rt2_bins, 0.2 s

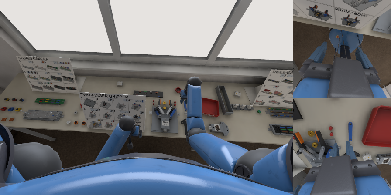R 543 -267 99, 0 1 -100, 5 -100 -1, 26. L 282 98 112, 0 0 -100, -4 -100 0, 94. Base. Camera 98 1 886, 51 1 -86, 2 -100 0

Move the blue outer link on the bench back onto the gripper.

0 135 107 122 128 128 116 184 128 128 128 128 128 128 0 128 128 128
